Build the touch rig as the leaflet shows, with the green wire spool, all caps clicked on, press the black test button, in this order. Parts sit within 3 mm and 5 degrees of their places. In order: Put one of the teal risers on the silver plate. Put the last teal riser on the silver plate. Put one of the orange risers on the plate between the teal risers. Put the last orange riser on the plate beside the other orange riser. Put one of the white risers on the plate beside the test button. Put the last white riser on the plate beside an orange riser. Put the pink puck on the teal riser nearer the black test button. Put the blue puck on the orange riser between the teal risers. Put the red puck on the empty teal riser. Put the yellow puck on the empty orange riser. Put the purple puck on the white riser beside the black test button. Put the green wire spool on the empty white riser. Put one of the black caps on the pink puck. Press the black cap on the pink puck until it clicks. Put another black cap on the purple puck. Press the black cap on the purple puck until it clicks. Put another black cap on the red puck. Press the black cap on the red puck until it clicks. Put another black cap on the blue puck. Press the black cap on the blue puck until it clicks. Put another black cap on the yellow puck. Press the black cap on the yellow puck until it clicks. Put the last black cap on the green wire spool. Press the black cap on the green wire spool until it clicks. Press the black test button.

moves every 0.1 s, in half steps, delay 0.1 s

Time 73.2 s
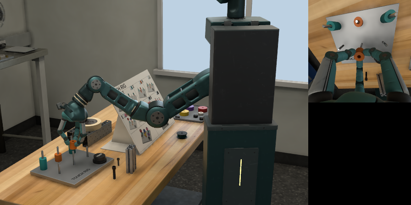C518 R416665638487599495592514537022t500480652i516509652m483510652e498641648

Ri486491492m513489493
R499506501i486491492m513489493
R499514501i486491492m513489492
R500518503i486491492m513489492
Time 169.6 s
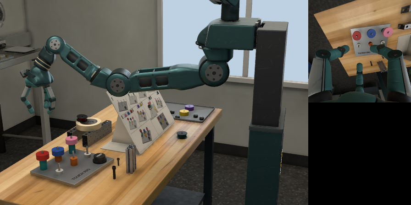C518 R392625632500600501592499540061t500462652i534520652m467519653e463602633

R510438503501496498500
R506470501
R502490501
hold
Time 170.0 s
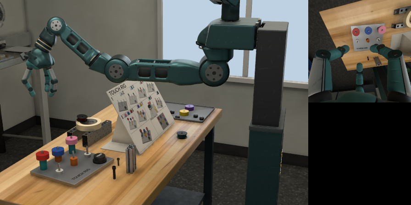C518 R394611632501600501590499543061t500462652i534520652m467519653e463591634

hold
hold
hold
B500500496
B500500489
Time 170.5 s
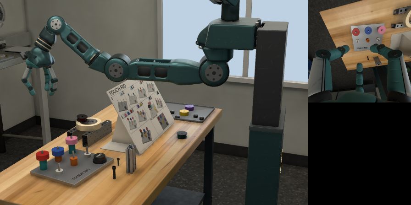C518 R394611632501600501590499543061t500462652i534520652m467519653e463591634

B500500480
B500500472
R501500503 B500500465
R501500503 B500500458
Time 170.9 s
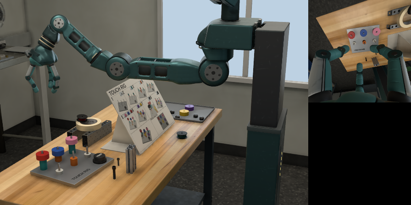C518 R395611644501600501593499537061t500462652i534520652m467519653e464591639

B500500451
R501500503 B500500444
B500500439
B500500434
